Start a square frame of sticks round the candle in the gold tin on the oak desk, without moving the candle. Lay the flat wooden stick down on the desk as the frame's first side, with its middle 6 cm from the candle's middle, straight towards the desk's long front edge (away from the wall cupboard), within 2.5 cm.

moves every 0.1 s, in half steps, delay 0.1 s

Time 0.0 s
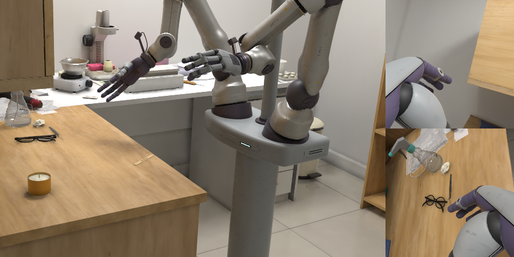C518 R438629739447530421450565558106t516488636i528615637m506616638r482616634 L506593651409540488511551585106t517512636i528385637m506384638r482384634

hold
Lm500501500
Lm500519500r501510502
Lm500542495r504541499
Lm500564476r506569479
Li500501500m500558461r505567459
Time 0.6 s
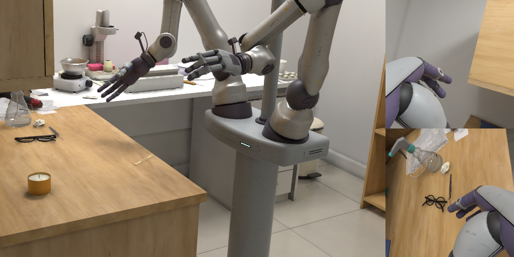C518 R438629739447530421450565558106t516488636i528615637m506616638r482616634 L506593651409540488511551585089t517512636i528385637m506429632r486427632

Lr503540464
hold
Lr500505490
Lr500503492
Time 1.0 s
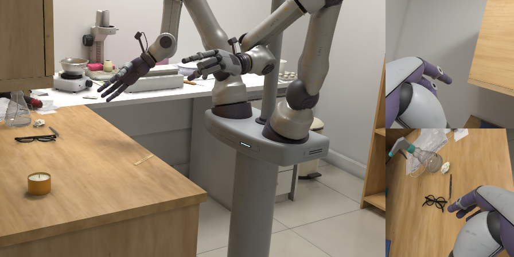C518 R438629739447530421450565558106t516488636i528615637m505616638r482616634 L506593651409540488511551585071t517512636i528386637m506463599r489467596

L495512505497506496500r500502493
L488532514496514488500t500499501i500501501
L483550521493520481500r500500499
L480558527493524479500i500502501
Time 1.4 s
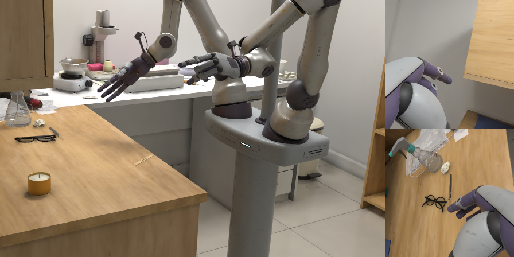C518 R438629740447530421450565558106t516488636i528615637m505616638r482616634 L504599654412547494523552582071t517512636i528387638m505463599r489469588

L480562527493524479500t500494501i500505500
L478562527493526479500t500491502i500508502m500501498r500500498
L477560525493526479500t500498501i500501500m500500499r500500499
L478562527493528479500t500498500i500504499r500500501
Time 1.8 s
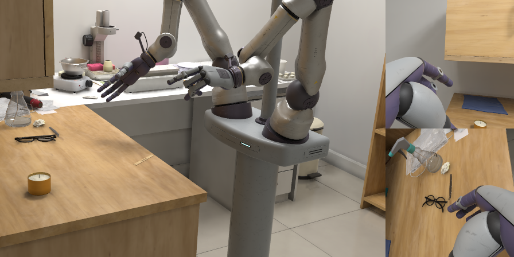C518 R438629739447530421450565558106t516488636i528615637m505616638r482616634 L499613660421560507546551573060t517505637i528393639m506464598r489469587

L480558527493528481500t500495499i499508499m500500501r500500501
L479552525493526483500t500492499
L486536516494518489500t500495501i500505501m500500499r500500499
L493516507t500484501i499516500m500502495r500501495
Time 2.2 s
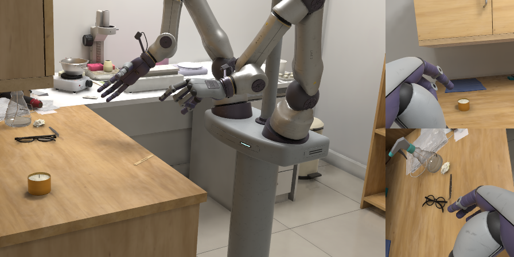C518 R438629739447530421450565558106t516488636i528615637m505616638r482616634 L495625666431570517564548560050t517499637i527401639m506464598r489469588

Lt500498500i500502500m500500501r500501500
L500500500t500490499i499509499m500501499r500501498
Lt500507499i501495499m500499503r500499503
L495512505499506496500t500501499i500498499
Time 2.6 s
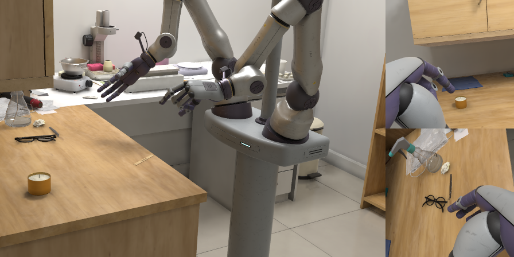C518 R438629739447530421450565558106t516488636i528615637m505616638r482616634 L495625666431570517564548560037t517490637i526409638m505465597r489470586

L488532514497516490500t500501499i500499499m500499501r500499502
L481550521494524485500t500489500i499510499m500501497r500501497
L479556525492530485500t500499498i500505489m500499500r500500501
L478558527490532485500t500497492i500507478m500500501r500500501
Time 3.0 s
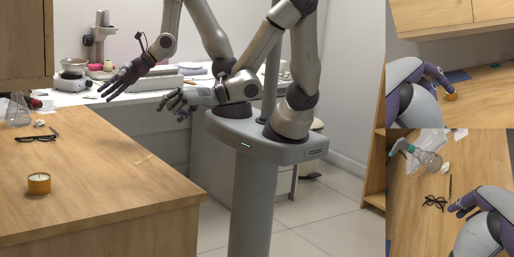C518 R438629740447530421450565558106t516488636i528615637m506616638r482616634 L492635670442577524577544546032t517487637i526413635m505464597r489470587

L478556527490532485500t500493481i500505479
L477554525490532487500t500491482i500509488m500500501
L479554523488532488500t500491487i500504496
L481552525488532490500t500492493i500506499
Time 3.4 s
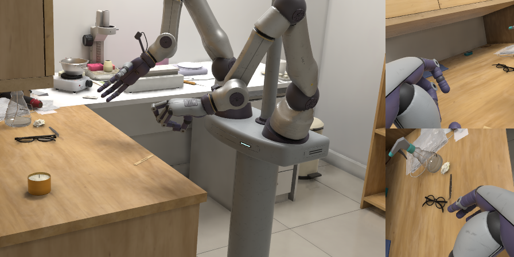C518 R438629739447530421450565558106t516488636i528615637m506616638r482616634 L488647676457585529590538522020t517478617i526421615m505464599r489469588

L481548525488534490500t500490496i500506500
L483544523487532492500t500496498
L483544523485532494500t500497499i500505500
L483542521485532494500t500498500
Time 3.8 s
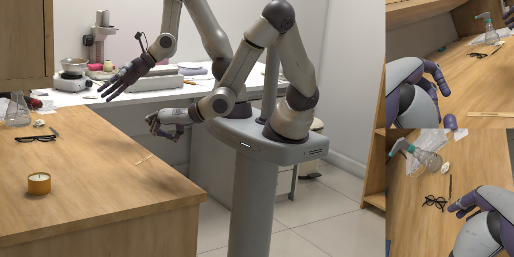C518 R438629740447530421450565558106t516488636i528615637m506616638r482616634 L485658681470591529594533495009t517471613i525428615m506464599r489469588

L483540521483532494500i500501500
L487536520483532496500t500498499i500504498m500501498r500500498
L488532518483530496500i500501500m500499500r500499500
L490526514486524498500t500499499i500502499m500500499r500500499
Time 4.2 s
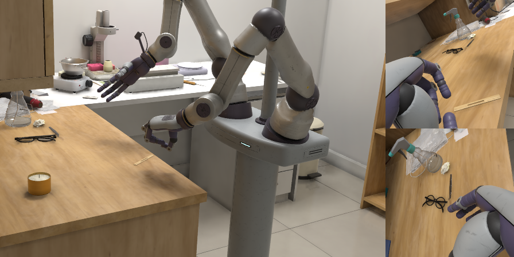C518 R438629739447530421450565558106t516488636i528615637m505616638r482616634 L482666685480595523591527470004t517468612i525431613m506464598r489469587

L492518511490520499500i500499501m500500501r500500501
L495510507494512499500t500500501
L498504502
Li500499500
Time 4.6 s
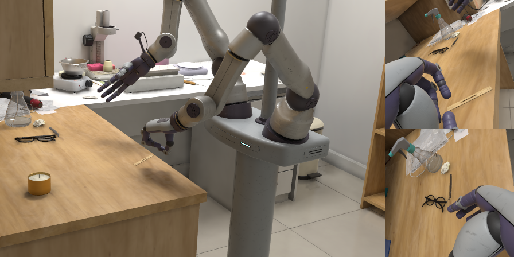C518 R438629740447530421450565558106t516488636i528615637m505616638r482616634 L481669686483597519588524459004t517468613i525430614m505464599r489469588

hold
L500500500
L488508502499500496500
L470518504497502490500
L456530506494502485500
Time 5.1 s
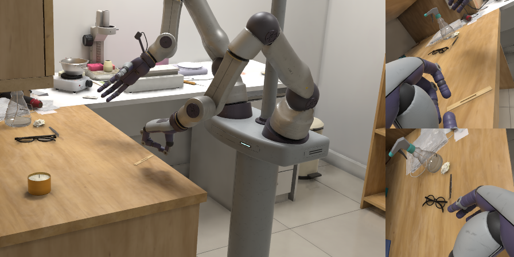C518 R438629740447530421450565558106t516488636i528615637m506616638r482616634 L479670687485597519589522459004t517468613i525430614m505464599r489469588

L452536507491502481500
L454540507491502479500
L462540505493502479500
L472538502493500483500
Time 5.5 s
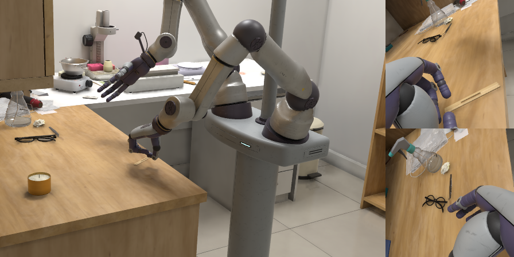C518 R439629739446530421450565558106t516488636i528615637m506616638r482616634 L470678688500599513590506457004t517468613i525430614m506464599r489469588

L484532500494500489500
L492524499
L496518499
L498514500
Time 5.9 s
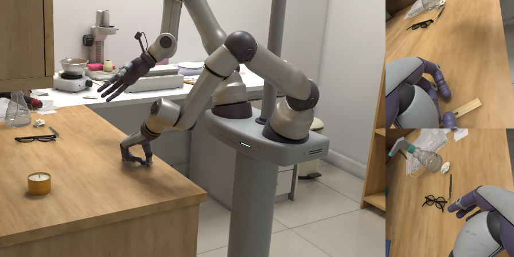C518 R439629739447530421450565558106t516488636i528615637m505616638r482616634 L467684688507599510590498457004t518467612i525430614m505464599r489469588

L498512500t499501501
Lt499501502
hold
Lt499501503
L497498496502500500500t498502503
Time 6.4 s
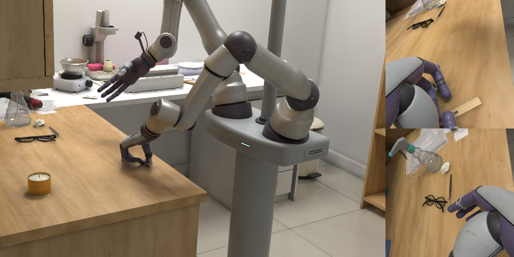C518 R439629740447530421450565558106t516488636i528615637m506616638r482616634 L467684688507599509590498457004t518467611i525430613m506464599r489469588

L497478492502498500500i500499501
L495464477t499502502
L492462459502496500500t501500500
L493486451502496500500t501499499
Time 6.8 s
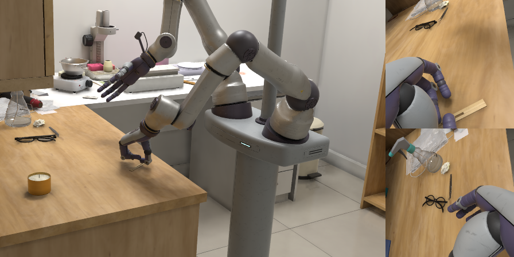C518 R438629740447530421450565558106t516488636i528615637m506616638r482616634 L466679684507599510591498458006t516469614i525429614m506464599r489469588

L493512454500496500500
L495528466
L497532480
L499528490
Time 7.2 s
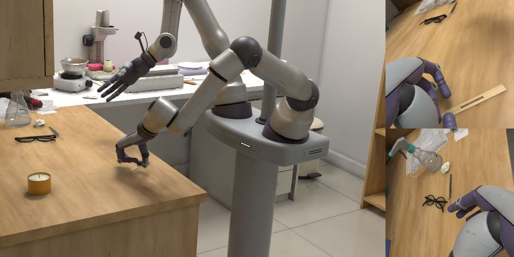C518 R438629739447530421450565558106t516488636i528615637m505616638r482616634 L465682676507599510592498460005t517468613i525429614m505464599r489469588

L497520496
L500512498
Li500500501
hold
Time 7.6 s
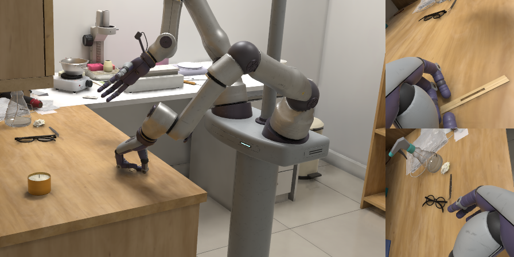C518 R439629740447530421450565558106t516488636i528615637m506616638r482616634 L465684675506599510592498460005t518468612i525430613m505464599r489469588

hold
Lt500497501i500502501
Lt500495501i500504501
hold
Li500504501
L498510500502500500500i500504501
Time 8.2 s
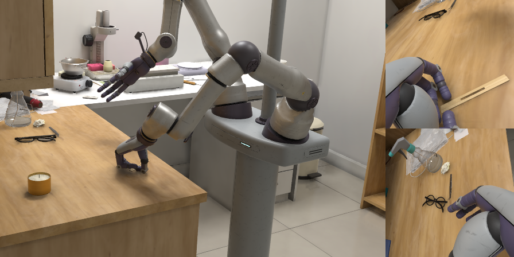C518 R439629739447530421450565558106t516488636i528615637m505616638r482616634 L465684675506599510592498461000t518465612i524434613m505464599r489469588

Li500504501
L500508500t500497501i500504501
Lt499496501i499504501
Lt499496501i499504501
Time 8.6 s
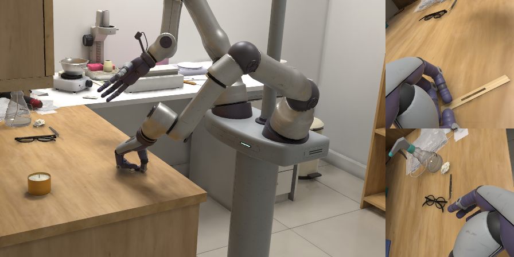C518 R439629740447530421450565558106t516488636i528615637m506616638r482616634 L465684675506599510592498461000t518463612i524440613m505464599r489469588

L500508502t499500500i500501500
L500508502t500498498i500502498m500500498r500501498
L500506502t500496498i500503497m500502495r500502495
L500502502t500495498i500504497m500502495
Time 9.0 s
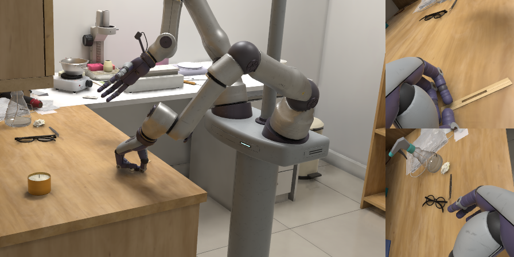C518 R439629739447530421450565558106t516488636i528615637m505616638r482616634 L465684675506599511592498461000t518462612i524440614m505464598r489470587

L500496502t500496498m500502495r500501495
L500490500m500502495r500501495
L500484500m500502495r500501495
L500478500m500502495r500501495
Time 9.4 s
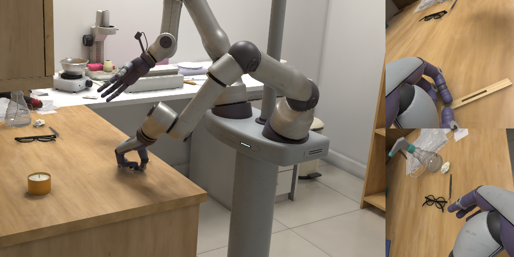C518 R438629740447530421450565558106t516488636i528615637m505616638r482616634 L465683675506599511592498461000t518460613i524439614m506467591r489472580

L500474500t500498498m500501495r500501495
L500474500m500501495r500501495
L500484500m500501495r500500495
hold
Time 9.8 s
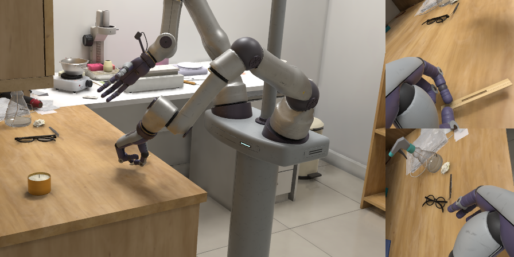C518 R438629739447530421450565558106t516488636i528615637m506616638r482616634 L465677675506599511592498461000t518460613i524439615m505469584r489473574

Lm500500496r500499497
hold
L498498498500498500500
L486494484498488502500m500499498
L473488468497480507500
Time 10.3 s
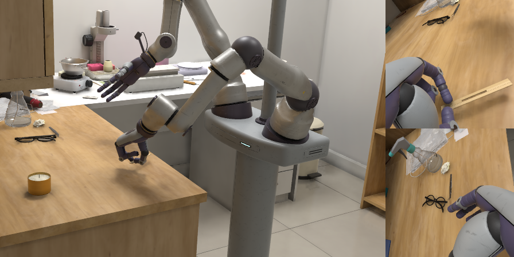C518 R438629739447530421450565558106t516488636i528615637m506616638r482616634 L464677674506599511592498462000t518460613i524439615m506469580r489472570

L461486453495472509500
L451486442495468509500
L444488435495466509500
L439490428494464511500
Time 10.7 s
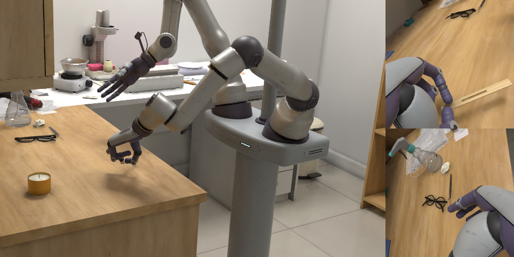C518 R438629740447530421450565558106t516488636i528615637m506616638r482616634 L455674664498600509598503482000t518460612i524439615m506468578r489472570

L437492428492464511500
L437494426494464511500
L437498426494464511500
L439502430493464509500
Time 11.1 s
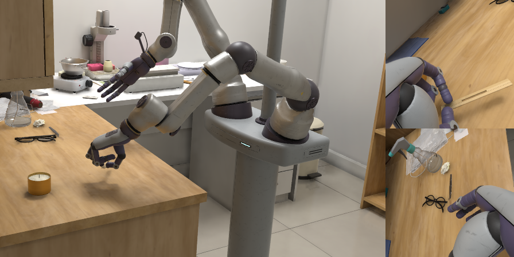C518 R438629739446530421450565558106t516488636i528615637m506616638r482616634 L442673648489599503599511509000t518460612i524439615m505468578r489472570

L443504440495466509500
L448506447497468508500i499506495
L457508458497474507500
L469506468497480505500
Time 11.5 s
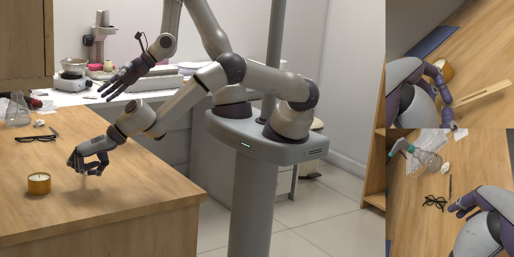C518 R438629740446530421451565558106t516488636i528615637m506616638r482616634 L431674636483598498593517532000t518460612i524439615m506468578r489472570

L481504481498488502500
hold
hold
hold
